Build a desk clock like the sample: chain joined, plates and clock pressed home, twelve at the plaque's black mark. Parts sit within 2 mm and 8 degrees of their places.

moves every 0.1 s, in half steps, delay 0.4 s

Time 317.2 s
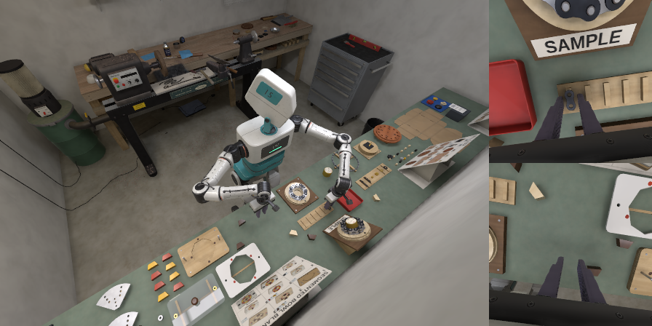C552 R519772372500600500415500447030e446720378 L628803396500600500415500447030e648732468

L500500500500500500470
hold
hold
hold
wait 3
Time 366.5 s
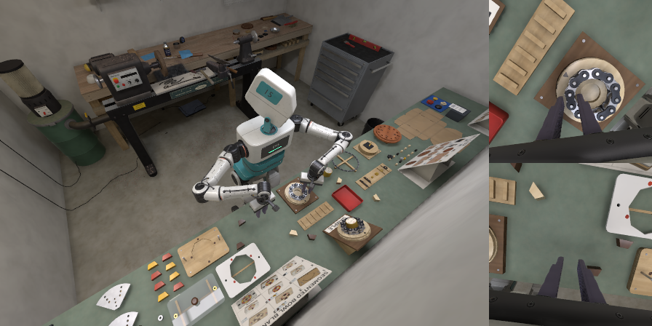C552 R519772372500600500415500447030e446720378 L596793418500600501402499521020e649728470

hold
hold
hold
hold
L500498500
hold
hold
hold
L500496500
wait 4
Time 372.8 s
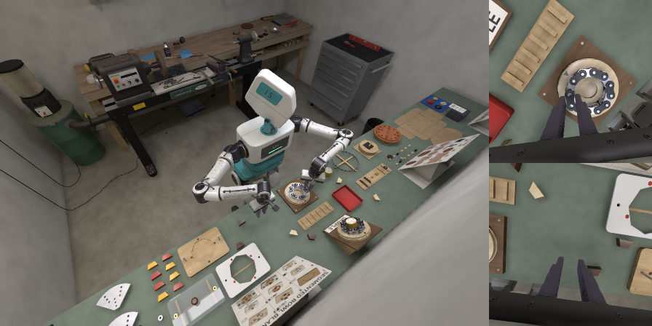C552 R519772372500600500415500447030e446721378 L596786418500600501402500521020e649724470

L500522500
L500522500
L500518500
L500514500
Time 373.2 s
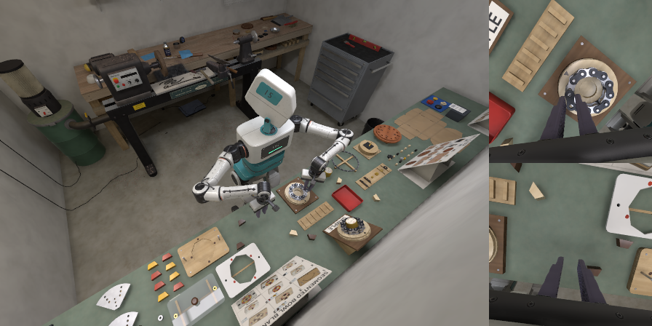C552 R519772372500600500415500447030e446721378 L596786417500600501402500521020e649724470

L500510500
L500508500
hold
hold
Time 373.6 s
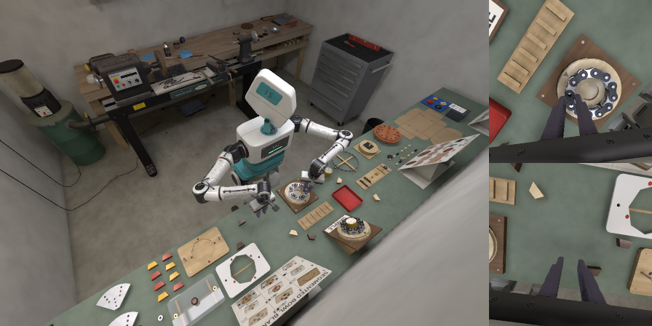C552 R519772372500600500415500447030e446721378 L596790417500600501402500521020e649726469

hold
L500502500
hold
L500504500
L500504500
L500504500
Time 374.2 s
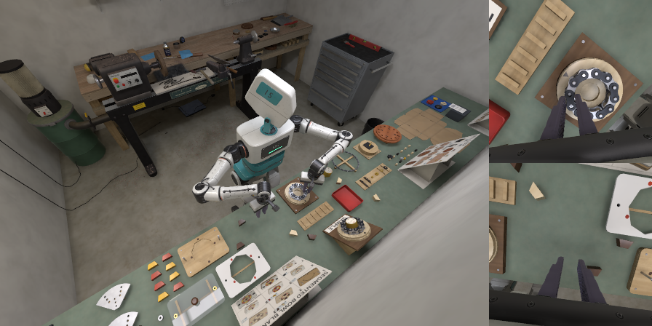C552 R519772372500600500415500447030e446721378 L596792417500600501402500521020e649727469

hold
L500504500
hold
hold
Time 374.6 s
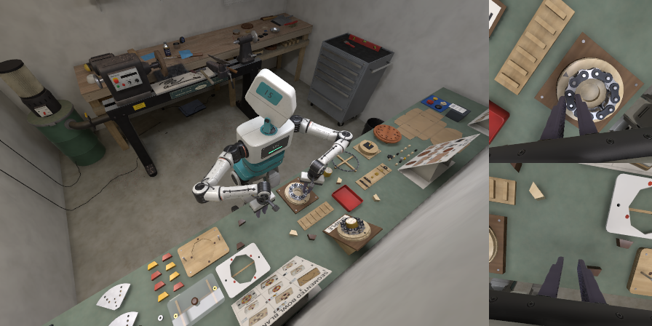C552 R519772372500600500415500447030e446721378 L596793417500600501402500521020e649728469

hold
L500500500498500500515
L500500500498500500505
hold
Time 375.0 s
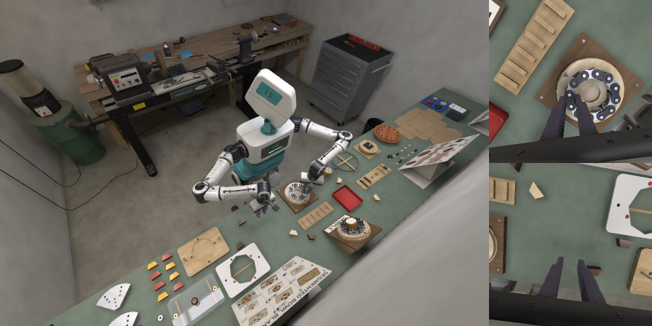C552 R519772372500600500415500447030e446721378 L596793417500600501402500521020e649728469

hold
hold
hold
hold
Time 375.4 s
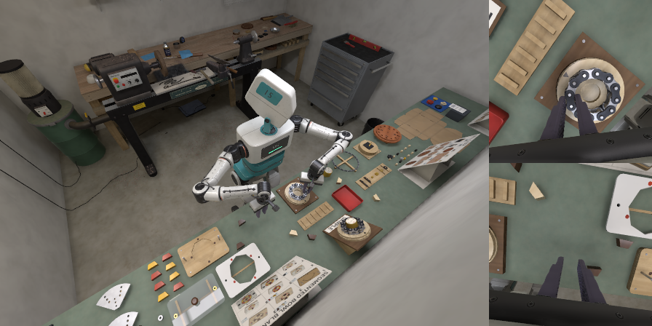C552 R519772372500600500415500447030e446721378 L596793417500600500402500521020e649728470

hold
hold
hold
L500500500500500500475
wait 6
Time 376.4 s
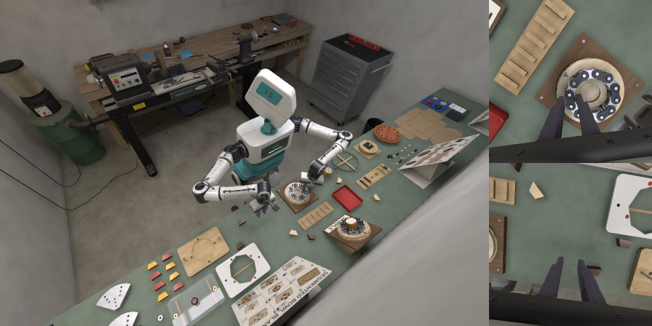C552 R519772372500600500415500447030e446721378 L596793417500600500402500521025e649728470

hold
L500502500
L502504500
L502506500
L502510500
L500512500
L500514500
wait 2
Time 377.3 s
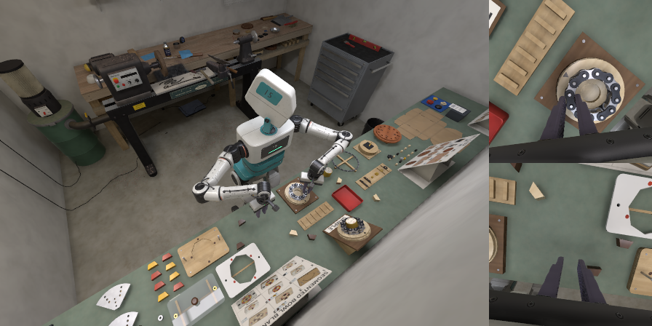C552 R519772372500600500415500447030e446721378 L596794417500600500402500521020e649728470

L500512500
L500508500
L500506500
L500504500
L500502500
L500500500
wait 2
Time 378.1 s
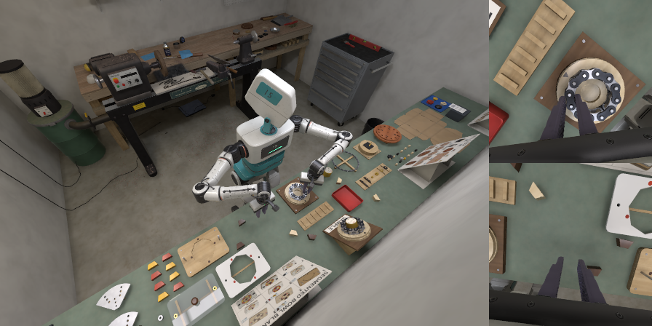C552 R519772372500600500415500447030e446721378 L596794417500600500402500521020e649728470

L500498500
hold
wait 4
L500498500
hold
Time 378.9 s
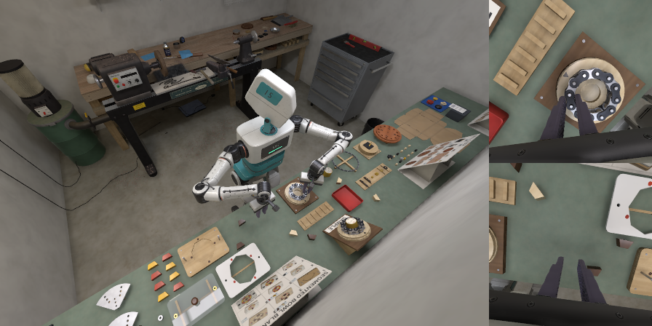C552 R519772372500600500415500447030e446721378 L596793418500600500402500521020e649728470

hold
hold
hold
L500496500
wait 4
L500500500
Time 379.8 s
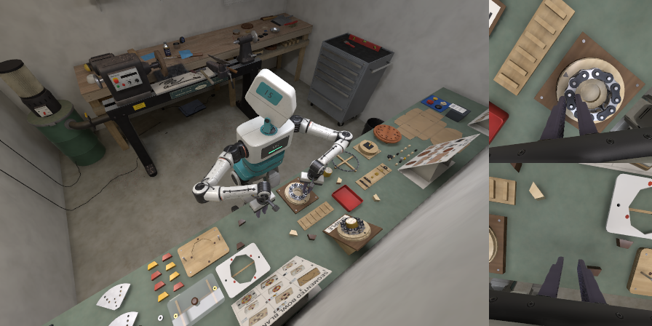C552 R519772372500600500415500447030e446721378 L596793418500600500402500521020e649728470

L500502500
L500502500
L500502500
L500504500
L500502500
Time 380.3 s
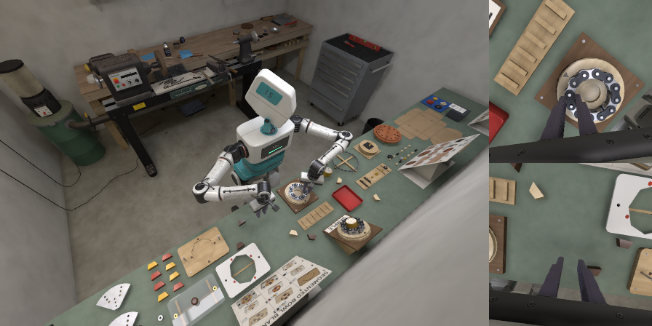C552 R519772372500600500415500447030e446721378 L596793417500600500402500521020e649728470

hold
hold
L500500500502500500515
L500500500502500500508
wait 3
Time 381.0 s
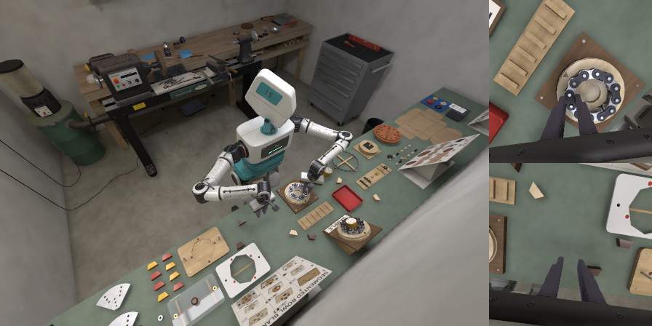C552 R519772372500600500415500447030e446721378 L596794417500600501402500521020e649728470

hold
hold
hold
hold
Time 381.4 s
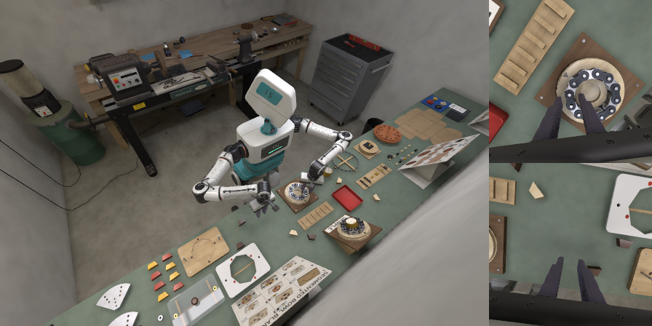C552 R519772372500600500415500447030e446721378 L596794417500600501402500521028e649728469

hold
hold
hold
L500502500
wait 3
L502486502498498500540
L507472505498496500540
L516464514500492500540e508476517
L528464524502488500540
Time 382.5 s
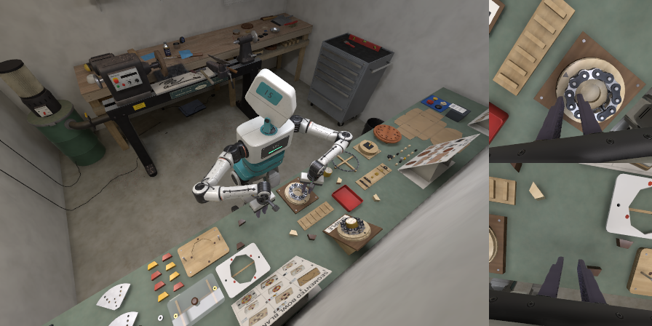C552 R519772372500600500415500447030e446721378 L596794417500600501402500521028e649729469

L542474538500482500500
L552488549500476500500
L560494554500472500500
L563496556502470500500
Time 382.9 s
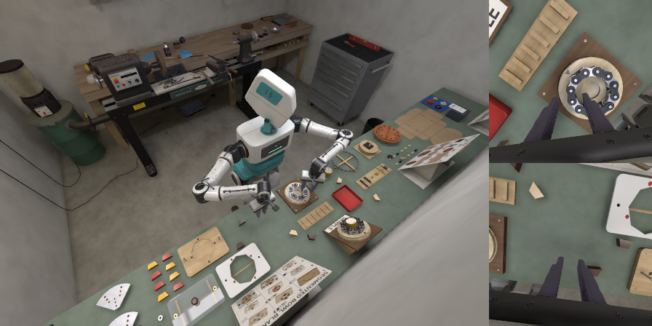C552 R519772372500600500415500447030e446720378 L598788420500600501401500516073e651724474

L563498556502470500500
L562498554502470500500
L563498556502472500500
L563498556500472500500
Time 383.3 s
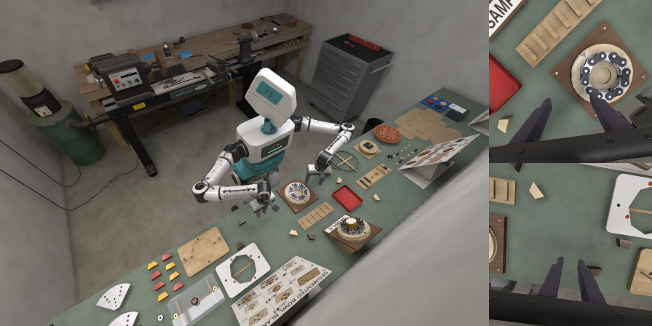C552 R519773372500600500415500447030e446720378 L610785430500600500400500497080e658725491

L563498556500470500500
L563498556502470500500
L560500554502472500500
L555506549502474500500
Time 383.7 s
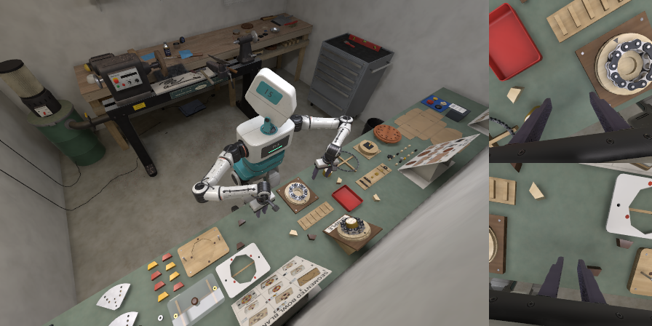C552 R519772372500600500415500447030e446720378 L622784441499600500402499478080e660726505

L542516538502480498500
L530526526500488498500
L518528514500492500500
L509522507
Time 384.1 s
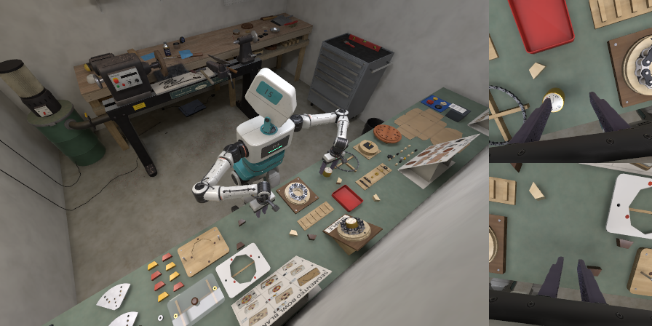C552 R519772372500600500415500447030e446720378 L637784454499600500411499454080e659728527

L505512503
hold
hold
hold
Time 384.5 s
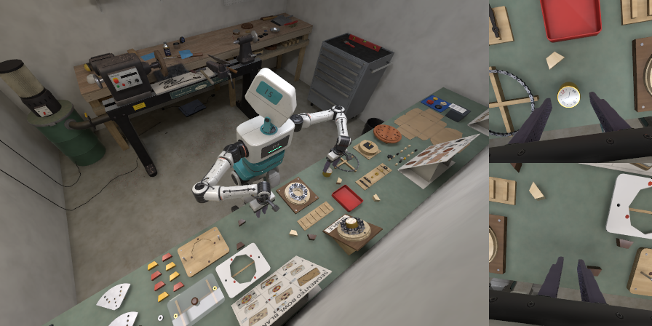C552 R519772372500600500415500447030e446720378 L643789459499600500415499447080e657729532

L498512498500500498488
L498524498
L500528498
L500524500
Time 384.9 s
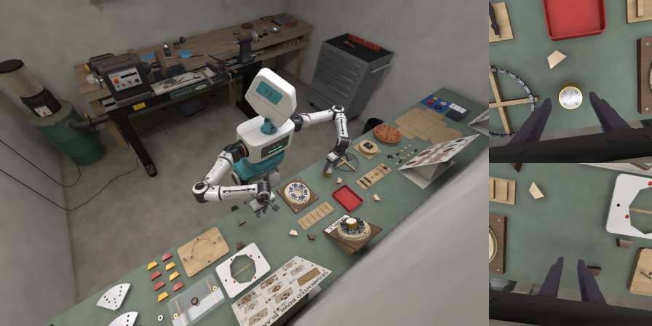C552 R519772372500600500415500447030e446720378 L643790460499600500416499446080e657729533

L500518500
L500510500
L500504500
L500502502
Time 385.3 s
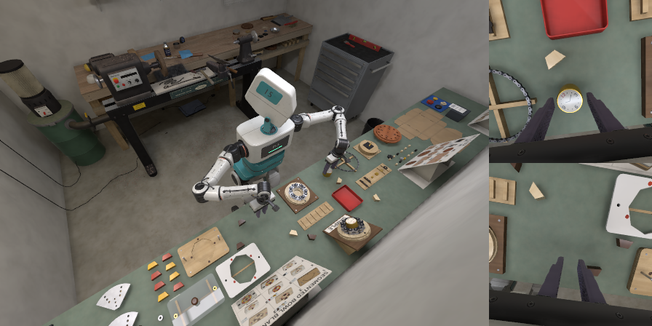C552 R519772372500600500415500447030e446720378 L643795459500600500416500446068e657730533

hold
L500500500
L500500500500500500494
hold
